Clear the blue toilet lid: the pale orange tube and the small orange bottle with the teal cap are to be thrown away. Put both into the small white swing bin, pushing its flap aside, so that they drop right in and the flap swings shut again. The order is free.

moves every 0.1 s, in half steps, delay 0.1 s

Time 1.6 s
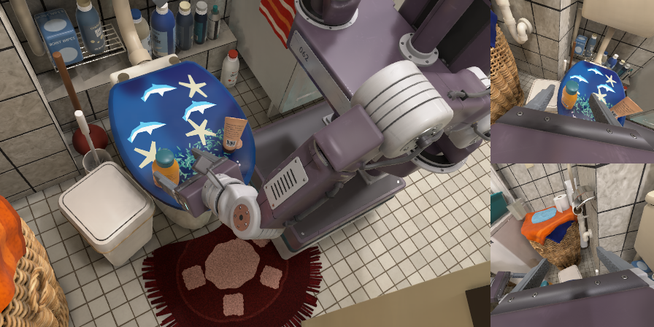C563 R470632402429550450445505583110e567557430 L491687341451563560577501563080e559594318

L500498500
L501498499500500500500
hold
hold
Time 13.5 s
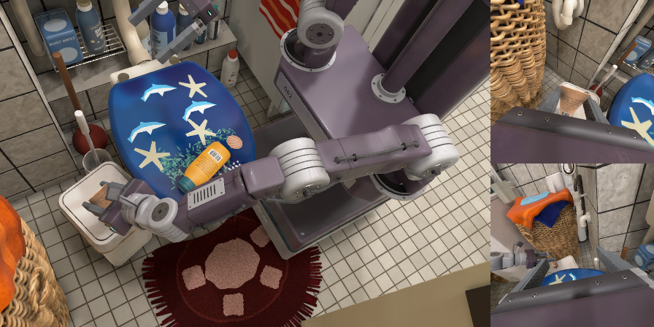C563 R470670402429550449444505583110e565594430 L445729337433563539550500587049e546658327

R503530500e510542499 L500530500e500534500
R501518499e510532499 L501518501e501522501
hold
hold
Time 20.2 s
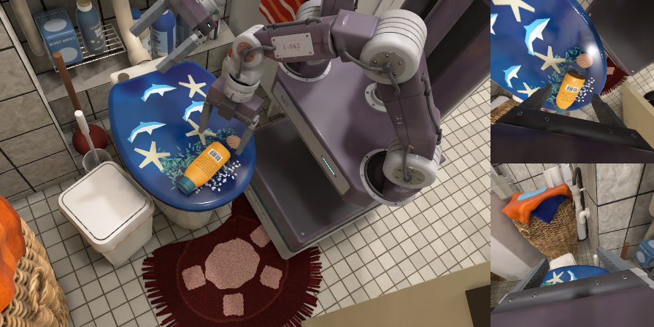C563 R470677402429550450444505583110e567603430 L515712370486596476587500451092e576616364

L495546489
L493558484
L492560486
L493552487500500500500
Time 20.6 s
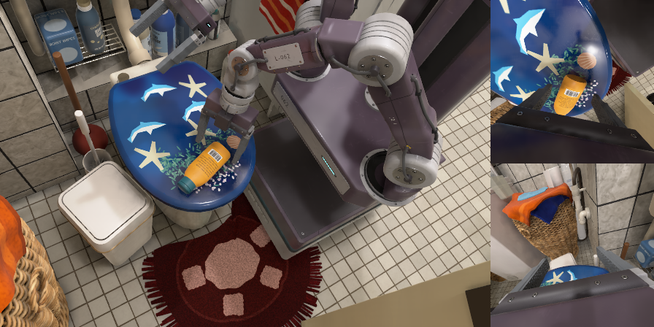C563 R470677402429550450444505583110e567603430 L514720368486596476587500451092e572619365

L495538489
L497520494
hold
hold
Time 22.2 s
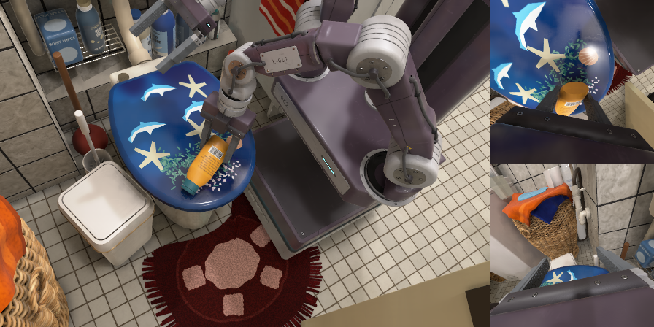C563 R470677402429550449444505583110e567603430 L513720366487596476587500451056e571619364

L501498499500500500490
hold
hold
hold
L496492501506494497500
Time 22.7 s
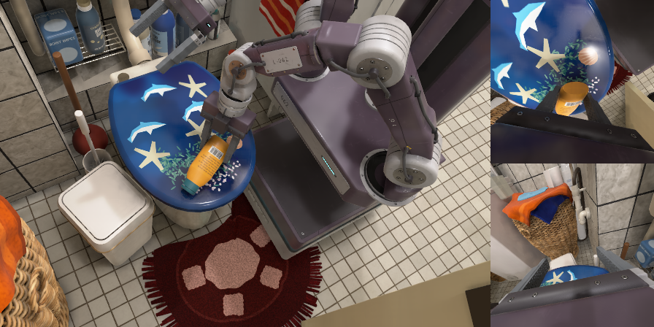C563 R470677402429550450444505583110e567603430 L513720366487596476587500450056e571619364

L489486500513488493500
L482478495519482490500
L479474495524478491500
L477474494527478491500
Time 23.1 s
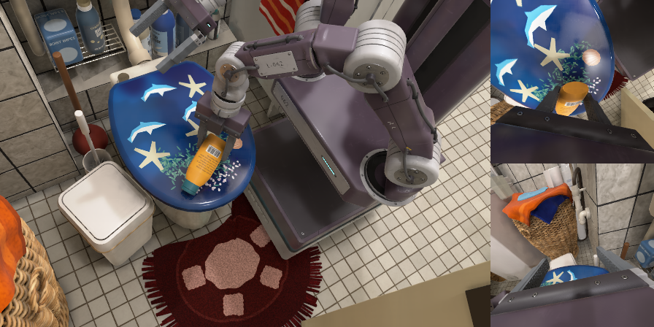C563 R470677402429550450444505583110e567603430 L511718366491598482590500456055e569620361

L476476490527478491500
L478476485528476492500
L478476485530476493500
L479478484528476495500
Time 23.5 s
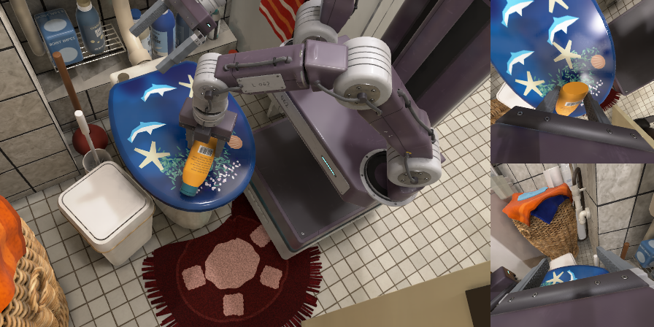C563 R470677402429550449444505583110e567603430 L505712364501600504597500474055e564623354

L481478483528476495500
L481480483530476496500
L479480484530476499500
L479482484528476501500
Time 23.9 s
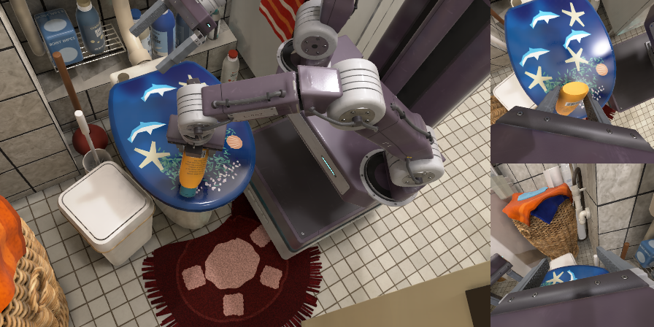C563 R470677402429550449444505583110e567603430 L501708361503597523599499490055e561626345

L479482484530476502500
L481484483530476502500
L482484484528476503500
L483484486528476506500
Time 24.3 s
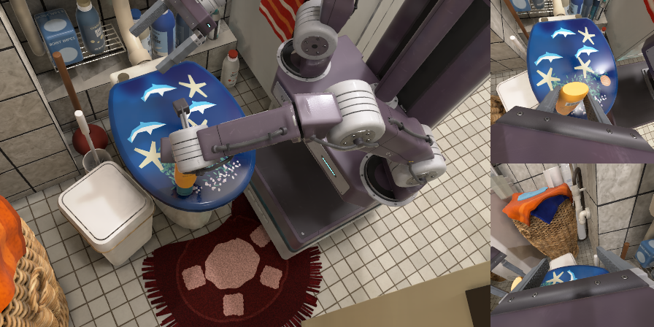C563 R470677402430550449444505583110e567603430 L496705357496588547600500510055e560629337

L483484486530476508500
L485484487530476508500
L486486488530476508500
L487486490528476509500
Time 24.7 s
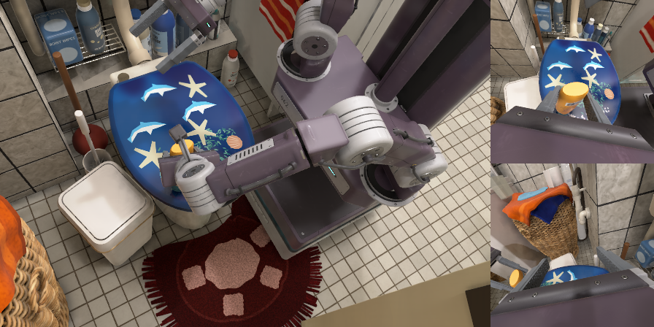C563 R470677402430550449444505583110e567603430 L492702354482576563596500527055e561629330

L490486490527476510500
L494488494521480510500
L496490496515486507500
L499494499510492504500
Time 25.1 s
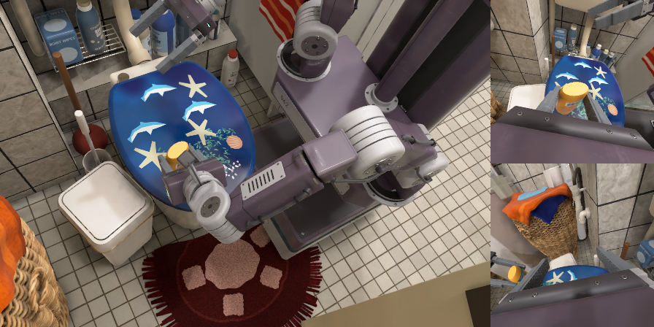C563 R470677402430550449444505583110e567603430 L490700352465560572590500543054e564627326

hold
hold
hold
hold
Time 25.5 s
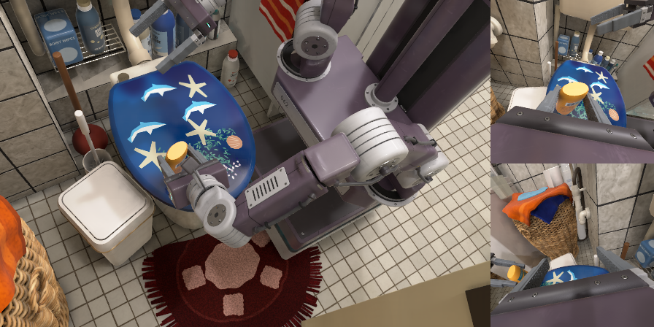C563 R470677402429550450444505583110e567603430 L489699352462557573588500547054e565627325

hold
L503496503
hold
L501496501
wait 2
L476496492499492499500
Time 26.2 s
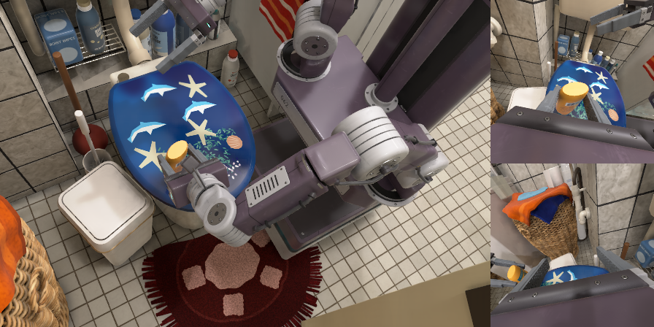C563 R470677402429550450444505583110e567603430 L489699352462557573589500546054e565627325

L448494481496484499500
L427494473496478499500
L413494467496472499500
L406492466496470499500
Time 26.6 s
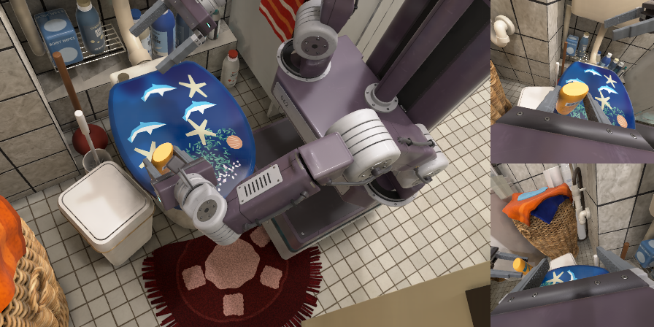C563 R470677402429550450444505583110e567603430 L480698349456559568584499555054e562630325

L404494464496468499500
L406504466496468499500
L413518467496470499500
L431546475496478499500
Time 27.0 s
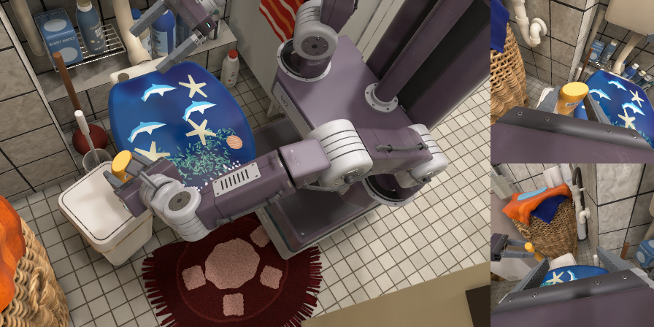C563 R470677402429550450445505583110e567603430 L460699342445563555570499571054e555640326

L454570481497484500500
L476586490
L493590496
L499586499
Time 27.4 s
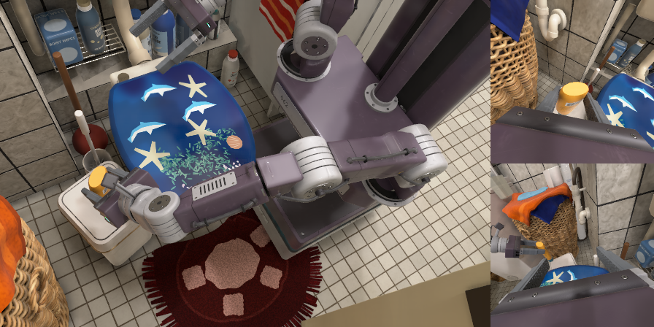C563 R470677402429550450444505583110e567603430 L449713338440564547561500579054e549653326

L501578499
L501568499
L503562500
L503558500
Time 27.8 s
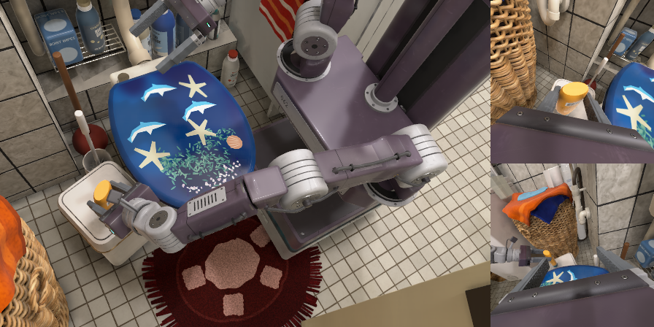C563 R470677402429550450444505583110e567603430 L449730338440564547561500579054e547664325

L501556499
L501546499
L501534499
L500516500
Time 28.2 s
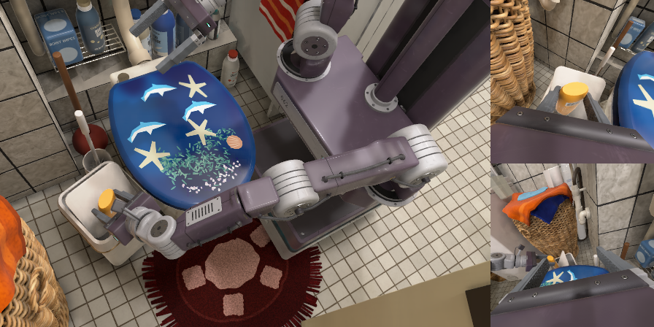C563 R470677402430550450444505583110e567603430 L449742338440564547561500579054e546674325

hold
hold
hold
hold
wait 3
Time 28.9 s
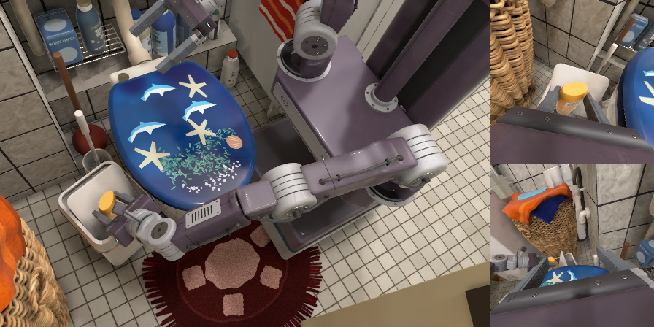C563 R470677402429550450444505583110e567603430 L449745338439564547561500579054e546676325

L501498499500498500528
hold
hold
hold
L503488500
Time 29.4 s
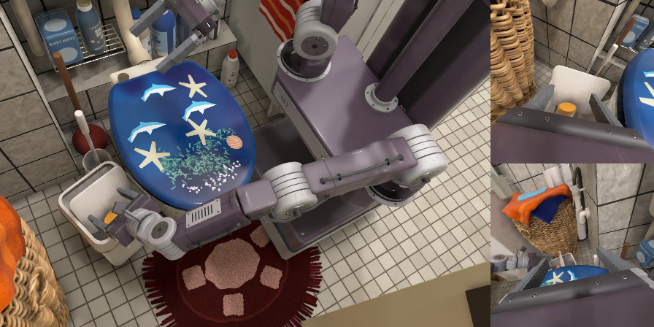C563 R470677402429550450444505583110e567603430 L449744338439564546561500580082e546676325

L504468499
L510446493500500500518
L519428485
L532424478500502500500
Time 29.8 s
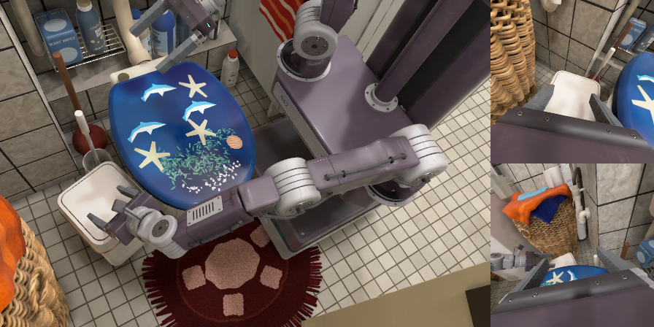C563 R470677402429550450444505583110e567603430 L449740337439564546560500580082e546669324

L544430468
L550442463
L547452466
L537462475
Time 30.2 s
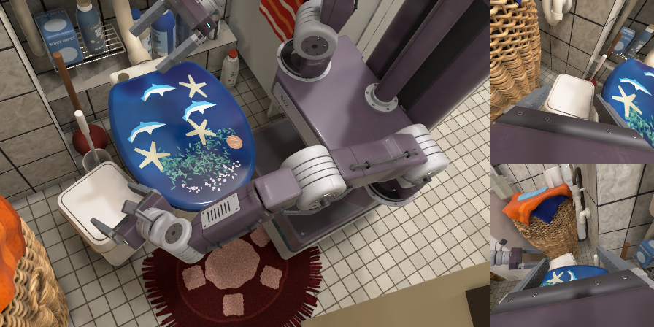C563 R470677402429550449444505583110e567603430 L458724330439564546561501580100e551651321

L527474482
L517486489
hold
L503496500
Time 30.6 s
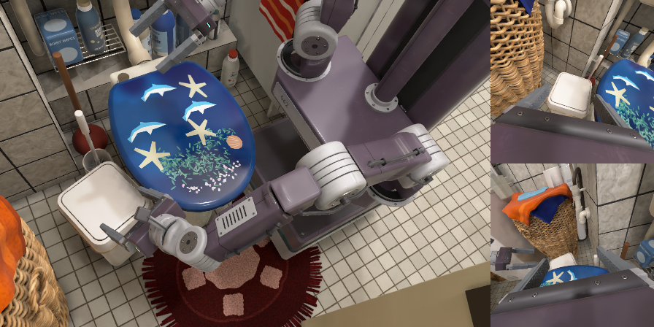C563 R470677402429550450444505583110e567603430 L463719326439564546561500579100e555644319

hold
hold
hold
hold
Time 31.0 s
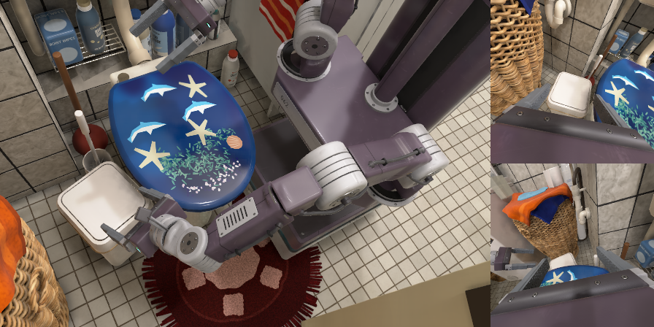C563 R470677402429550450444505583110e567603430 L464718326439564547561500579100e555644319

hold
hold
hold
hold
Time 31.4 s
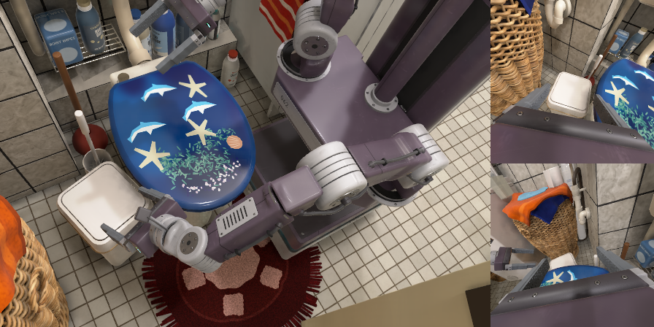C563 R470677402429550450444505583110e567603430 L464718326439564547561500579100e555644319

hold
hold
hold
hold
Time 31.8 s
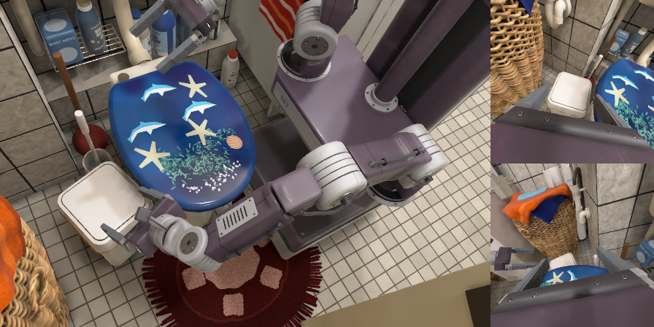C563 R470677402429550450444505583110e567603430 L464718326439564547561500579100e555644319

done
